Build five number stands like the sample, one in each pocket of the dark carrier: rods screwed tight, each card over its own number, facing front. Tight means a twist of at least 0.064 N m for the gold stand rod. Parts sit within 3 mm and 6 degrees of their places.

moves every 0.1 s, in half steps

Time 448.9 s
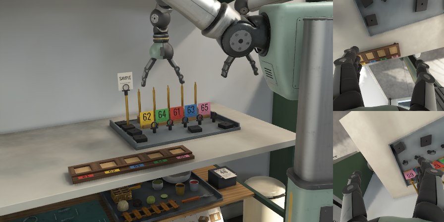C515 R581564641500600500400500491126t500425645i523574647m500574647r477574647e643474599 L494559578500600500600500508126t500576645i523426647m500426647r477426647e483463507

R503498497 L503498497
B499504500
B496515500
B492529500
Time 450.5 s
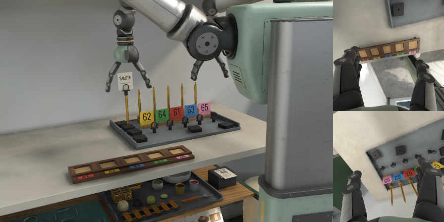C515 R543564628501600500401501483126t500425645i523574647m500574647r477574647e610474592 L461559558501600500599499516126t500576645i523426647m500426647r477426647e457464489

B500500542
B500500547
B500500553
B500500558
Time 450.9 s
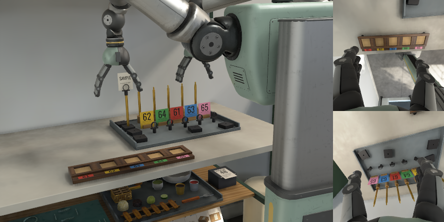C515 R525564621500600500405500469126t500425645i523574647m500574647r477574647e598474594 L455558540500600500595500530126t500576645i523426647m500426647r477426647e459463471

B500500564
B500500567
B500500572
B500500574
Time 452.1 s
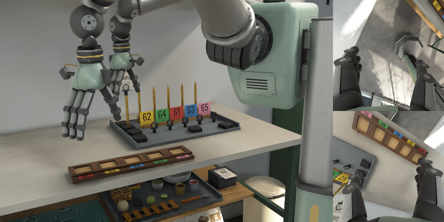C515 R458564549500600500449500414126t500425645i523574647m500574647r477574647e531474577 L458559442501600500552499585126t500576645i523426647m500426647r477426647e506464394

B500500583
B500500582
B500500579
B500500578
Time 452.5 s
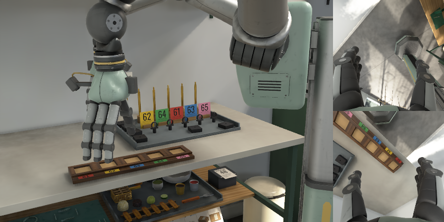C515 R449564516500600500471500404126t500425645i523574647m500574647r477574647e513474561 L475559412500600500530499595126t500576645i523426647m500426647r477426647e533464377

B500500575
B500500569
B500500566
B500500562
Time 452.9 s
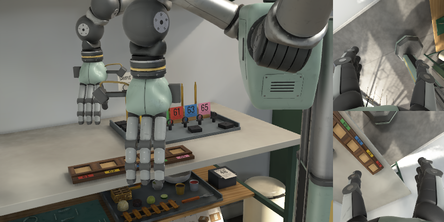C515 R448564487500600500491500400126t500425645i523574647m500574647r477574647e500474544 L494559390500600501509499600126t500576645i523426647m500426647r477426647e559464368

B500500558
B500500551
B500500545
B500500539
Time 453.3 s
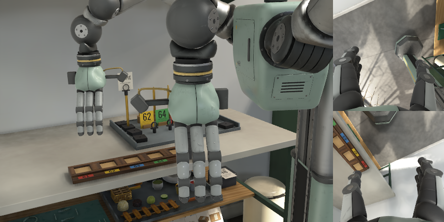C515 R451564466500600500506500400126t500425645i523574647m500574647r477574647e494474529 L511559377500600501495499600126t500576645i523426647m500426647r477426647e580463365

B500500534
L502498504 B500500528
B500500522
B500500515
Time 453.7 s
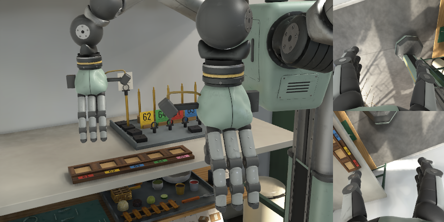C515 R453564456500600500514500401126t500425645i523574647m500574647r477574647e491474521 L521559372500600501487499599126t500576645i523426647m500426647r477426647e592463365

B500500508
hold
hold
R502500510t500501500i500499500m500499500r500499500
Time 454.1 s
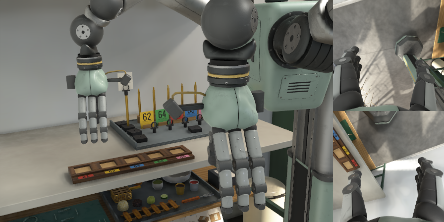C515 R454564455500600500515500401126t500425645i523574647m500574647r477574647e491474519 L522559371500600501486499599126t500576645i523426647m500426647r477426647e593463365

R503500516t500505500i500495500m500495500r500495500
R507502530500498500500t500508500i500492500m500492500r500492500
R507506545t500510500i500490500m500490500r500490500
R506510563500496500500t500510500i500490500m500490500r500490500
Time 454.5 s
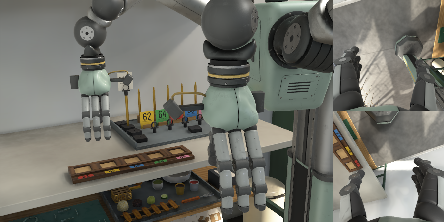C515 R454565462500600500516500401112t500434646i523563647m500563647r477563647e489473526 L522559371500600501486499599126t500576645i523426647m500426647r477426647e593463365

R508514577500496500500t500508500i500490500m500490500r500490500
R508514588500496500500t500507499i500490499m500490499r500490499
R510514598500494500500t500506499i500489499m500489499r500489499e491490585
R512512602500494500500t500506500i500489500m500489500r500489500
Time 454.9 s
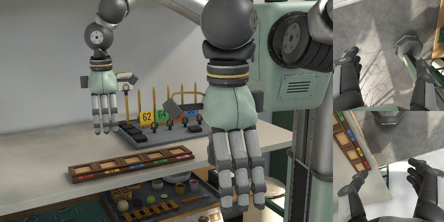C515 R456569481499600500520500402091t500442645i523551646m500551646r477551646e486471544 L522559372500600501486499599126t500576645i523426647m500426647r477426647e593464365

R512512602500494500500t500507499i500494500m500494500r500494500
R509516601500494500500t500508499i500494500m500494500r500494500
R509518599502494499500t500509500i500495500m500495500r500495500e506502578
R506518598501496497500t500504500i500499500m500499500r500499500
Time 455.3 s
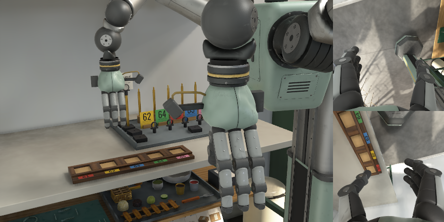C515 R458572502499600500525500403076t500450645i523544646m500544646r477544646e487471563 L522559372500600501486499599126t500576645i523426647m500426647r477426647e593464365

R507520600500496500500t500507500i500494500m500494500r500494500
R509520601500494500500t500499500i500499500m500499500r500499500e519506579
R509518601500494500500t500502500e520516581
R509516601500494500500t500502500i500499500m500499500r500499500e520532585
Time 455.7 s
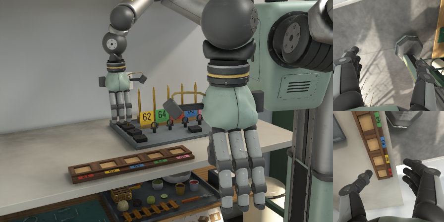C515 R459577523499600500528500404072t500452645i523542646m500542646r477542646e491473582 L522559371500600501486499599126t500576645i523426647m500426647r477426647e593464365

R510520603502494499500t500514499i500493500m500493500r500493500
R509518605502494499500t500501500i500501500m500501500r500501500
R508516603500494500500t500503500i500501500m500501500r500501500
R511520600500494500500t500497500i500504500m500504500r500504500e539542579
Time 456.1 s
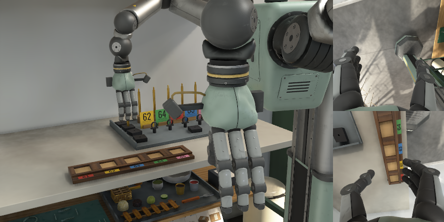C515 R461581545500600500533500406065t500458645i523541646m500541646r477541646e498479600 L522559372500600501486499599126t500576645i523426647m500426647r477426647e593464365

R512524597
R511524595500496500500
R511526595500494500500
R513530595503494501500
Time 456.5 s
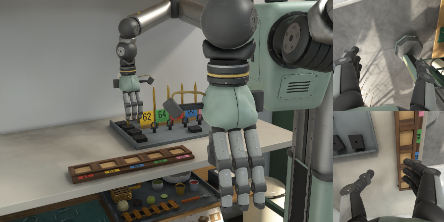C515 R463587566500600499537499407068t500456645i523542646m500542646r477542646e509489616 L522558372500600501486499599126t500576645i523426647m500426647r477426647e593464365

R515534594503496501500
R516536591502496499500
R515536589500496500500
R513532584501496502500e546550534
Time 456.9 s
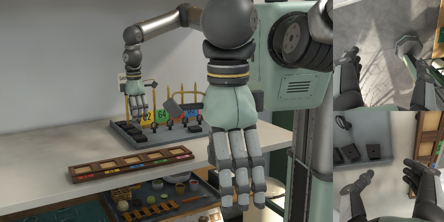C515 R466595586500600499540500408068t500456645i523542646m500542646r477542646e520499626 L522559372500600501486499599126t500576645i523426647m500426647r477426647e593464365

R510526572501496502500
R510520557
R509514544502498499500e521528513
R507510532
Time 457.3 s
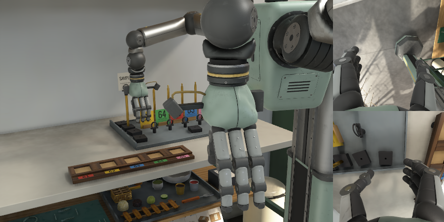C515 R468599598500600500542500409068t500456645i523542646m500542646r477542646e528507631 L522559372500600500486500599126t500576645i523426647m500426647r477426647e593464365

R506506519
R503500507
hold
hold
hold
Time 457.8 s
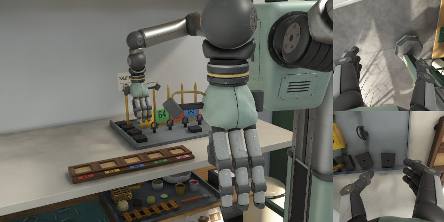C515 R468600599500600500542500409068t500456645i523542646m500542646r477542646e530508632 L522558372500600500486500599126t500576645i523426647m500426647r477426647e593464365

hold
hold
R502498499
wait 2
R502502499
R502506499
R502514499500504500500
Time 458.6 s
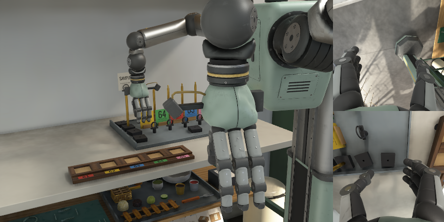C515 R468600599500600500542500409068t500456645i523542646m500542646r477542646e529508632 L522558372500600500486500599126t500576645i523426647m500426647r477426647e593464365

R500524500
R499534498499506503500
R497540499499508503500e493516499
R497544499500510500500
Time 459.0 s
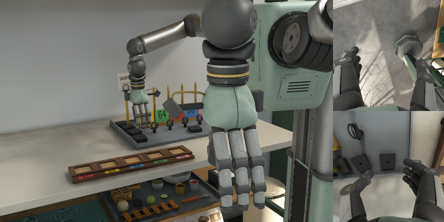C515 R467607599499600500537500407068t500456645i523542646m500542646r477542646e528510631 L522559372500600500486500599126t500576645i523426647m500426647r477426647e593464365

R500548500500508500500e485516496
R500546500
R500542500
R499534498e491514495 Le497498499
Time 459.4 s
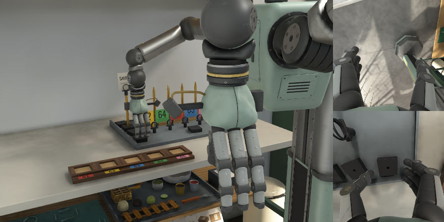C515 R467618599500600500534500406068t500456645i523542646m500542646r477542646e524513630 L522558372500600500486500599126t500576645i523426647m500426647r477426647e593464365

R502526499
R504518500
R503510501
R503504501
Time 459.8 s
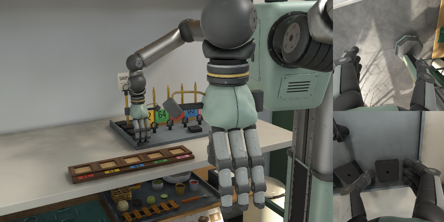C515 R467622599499600500534500406068t500456645i523542646m500542646r477542646e524515630 L522558372500600500486500599126t500576645i523426647m500426647r477426647e593463365

hold
hold
R503500501498502501500
R503500501496502500500
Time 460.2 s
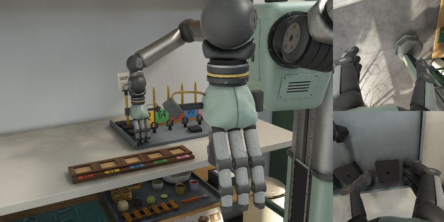C515 R467623599499600499533499406068t500456645i523542646m500542646r477542646e524515630 L522559372500600500486500599126t500576645i523426647m500426647r477426647e593463365

R503502501
R501502502497500499500
R503500501497500499500
hold
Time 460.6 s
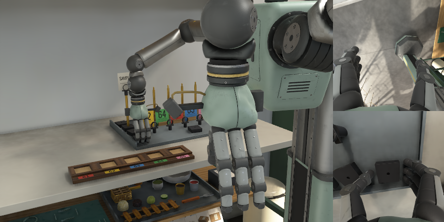C515 R467623599500600497533497406068t500456645i523542646m500542646r477542646e524515630 L522558372500600500486500599126t500576645i523426647m500426647r477426647e593463365

hold
hold
hold
hold
hold
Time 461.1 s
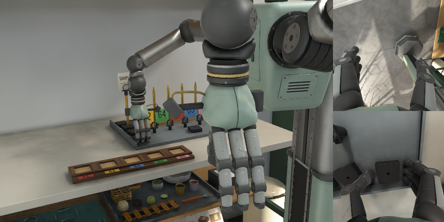C515 R467623599500600497533497406068t500456645i523542646m500542646r477542646e524515630 L522558372500600500486500599126t500576645i523426647m500426647r477426647e593463365

hold
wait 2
Rt500503500i500497500m500497500r500498500
Rt500505500i500495500m500495500r500495500
Rt500505500i500495500m500495500
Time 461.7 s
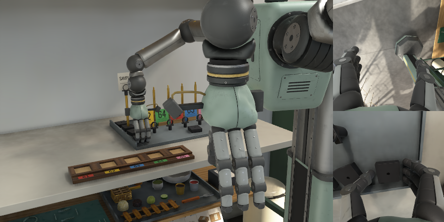C515 R467623599500600497533497406063t500459645i523539646m500539646r477539646e524515630 L522558372500600500486500599126t500576645i523426647m500426647r477426647e593463365

Rt500505500i500495500m500495500r500495500
Rt500505500i500495500m500495500r500495500
Rt500505500i500495500m500495500r500495500
Rt500505500i500495500m500495500r500495500
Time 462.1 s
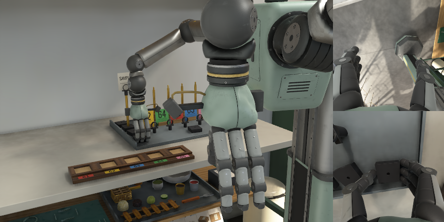C515 R467623599500600497533497406053t500463645i523534647m500534647r477534647e524515630 L522558372500600500486500599126t500576645i523426647m500426647r477426647e593463365

Rt500505500i500495500m500495500r500495500
Rt500505500i500495500m500495500r500495500
Rt500502500i500499500m500499500r500499500
Rt500510498i500496499m500496499r500496499
Rt500519495i500492498m500491498r500492498
Rt500523494i500489498m500489498r500489498
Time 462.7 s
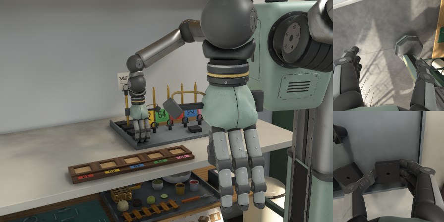C515 R467623599500600497533497406047t500466645i523531646m500531646r477531646e524515630 L522558372500600500486500599126t500576645i523426647m500426647r477426647e593463365

Rt500521494i500489498r500489498
Rt500522494i500488497m500487497r500488497
hold
hold
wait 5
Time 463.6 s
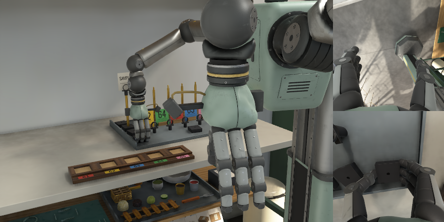C515 R467623599500600497533497406046t500467644i523531646m500531646r477531646e524515630 L522558372500600500486500599126t500576645i523426647m500426647r477426647e593463365

hold
hold
hold
hold
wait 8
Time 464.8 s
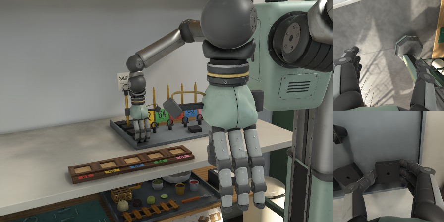C515 R467623599500600497533497406046t500467644i523531646m500531646r477531646e524515630 L522558372500600500486500599126t500576645i523426647m500426647r477426647e593463365

hold
hold
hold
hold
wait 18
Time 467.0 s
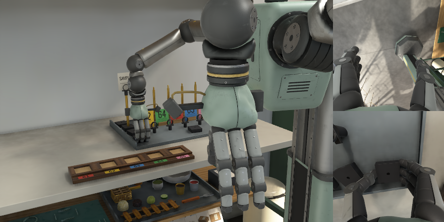C515 R467623599500600497533497406046t500467644i523531646m500531646r477531646e524515630 L522558372500600500486500599126t500576645i523426647m500426647r477426647e593463365

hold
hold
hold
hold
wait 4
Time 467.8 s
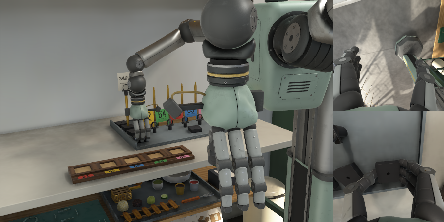C515 R467623599500600497533497406046t500467644i523531646m500531646r477531646e524515630 L522558372500600500486500599126t500576645i523426647m500426647r477426647e593463365

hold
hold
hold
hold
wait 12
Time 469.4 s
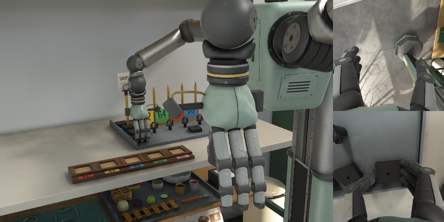C515 R467623599500600497533497406046t500467644i523531646m500531646r477531646e524515630 L522558372500600500486500599126t500576645i523426647m500426647r477426647e593463365

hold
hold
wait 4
R503494501
R503486501
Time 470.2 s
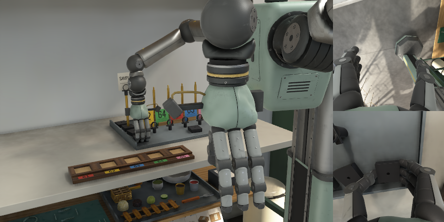C515 R467623600500600497533497406046t500467645i523531646m500531646r477531646e524515630 L522559372500600500486500599126t500576645i523426647m500426647r477426647e593463365

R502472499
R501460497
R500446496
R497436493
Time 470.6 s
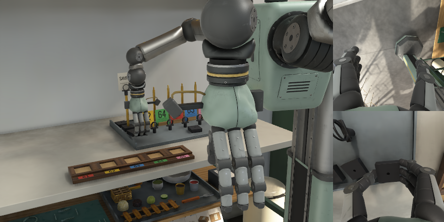C515 R467614599500600497533497406046t500467645i523531646m500531646r477531646e527514631 L522558372500600500486500599126t500576645i523426647m500426647r477426647e593463365

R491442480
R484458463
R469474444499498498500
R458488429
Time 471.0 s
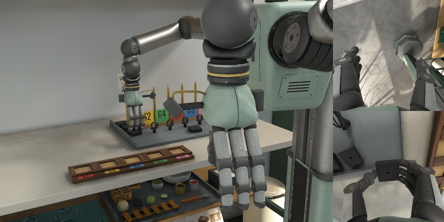C515 R461606590500600496534496406036t500473643i523527645m500526646r477527645e522511629 L522558372500600500486500599126t500576645i523426647m500426647r477426647e593463365

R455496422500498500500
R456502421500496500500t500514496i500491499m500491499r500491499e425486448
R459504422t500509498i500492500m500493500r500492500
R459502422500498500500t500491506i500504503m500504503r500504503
